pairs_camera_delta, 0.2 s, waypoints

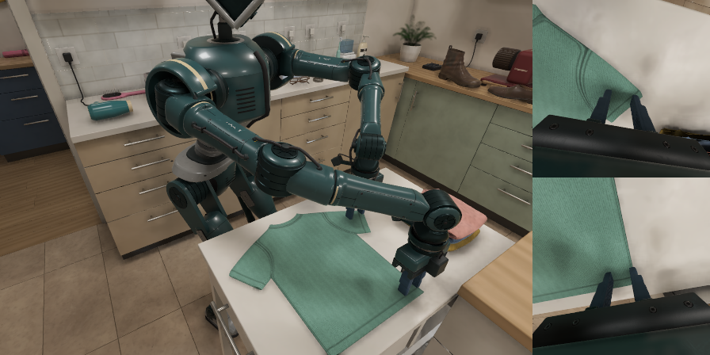R 319 237 654, 1 85 53, 86 -28 43, 30. L 254 97 838, 1 82 57, 86 -29 41, 34. Base. Camera 1402, 0 -82 -57

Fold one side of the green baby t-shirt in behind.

R: position x=+0 y=+3 z=+2 | L: position x=+0 y=+2 z=+2 | base forward=+0 left=+0 turn_left=+0.0
